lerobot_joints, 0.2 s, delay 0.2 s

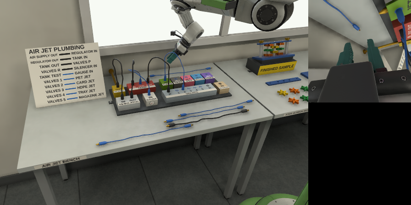R joints -12 91 127 78 -64 -71 55, 895 -88 133, 42 42 -81, -71 71 0, 31. Torso joints 545. Base. Camera -57 862 755, 62 -54 -57, -65 -76 2
{"j1.pos": -11.6, "j2.pos": 91.5, "j3.pos": 127.1, "j4.pos": 78.0, "j5.pos": -64.1, "j6.pos": -70.9, "j7.pos": 55.3, "grip.pos": 33, "t1.pos": 544.6, "forward.pos": 0.0, "left.pos": 0.0, "turn_left.pos": 0.0}

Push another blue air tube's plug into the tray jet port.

{"j1.pos": -10.7, "j2.pos": 77.5, "j3.pos": 124.3, "j4.pos": 60.0, "j5.pos": -46.1, "j6.pos": -68.1, "j7.pos": 60.8, "grip.pos": 31, "t1.pos": 546.8, "forward.pos": 0.0, "left.pos": 0.0, "turn_left.pos": 0.0}
